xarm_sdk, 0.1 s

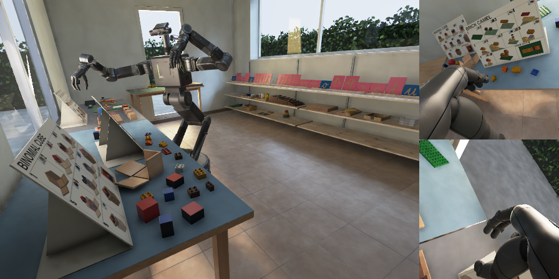R 579 -361 1018, 0 0 -100, 100 9 0, 45, tips 15 17 124, 24 77 125, 6 77 125, -10 40 66, -21 39 60. L 377 341 1128, 0 0 -100, -100 0 0, 96, tips 15 12 123, 21 -106 124, 4 -106 125, -13 -107 122, -28 -104 102. Base. Camera 1512 1189 1146, -81 -47 -34, -48 88 -6
right.set_servo_cartesian([578.7, -360.8, 1018.1, 179.8, 0.2, 94.9])
right.set_gripper_position(402)
right.move_thumb(15.1, 16.7, 124.1)
right.move_index(23.5, 76.9, 124.9)
right.move_middle(6.1, 77.4, 124.9)
right.move_ring(-9.8, 40.0, 65.8)
right.move_little(-21.2, 39.2, 59.9)
left.set_servo_cartesian([377.5, 340.8, 1127.9, -179.9, 0.1, -89.9])
left.set_gripper_position(850)
left.move_thumb(15.0, 12.0, 123.1)
left.move_index(21.1, -105.7, 124.2)
left.move_middle(4.0, -106.2, 125.3)
left.move_ring(-12.6, -106.9, 121.5)
left.move_little(-28.2, -104.4, 102.2)
base.move(0.0, 0.0, 0.0)

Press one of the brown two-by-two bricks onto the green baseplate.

right.set_servo_cartesian([578.9, -360.8, 1018.1, 179.7, 0.2, 94.9])
right.set_gripper_position(405)
right.move_thumb(15.3, 16.4, 124.1)
right.move_middle(6.1, 77.6, 125.0)
right.move_ring(-9.2, 40.0, 65.8)
right.move_little(-21.0, 39.3, 60.0)
left.set_servo_cartesian([377.4, 340.7, 1128.0, -179.9, 0.1, -89.9])
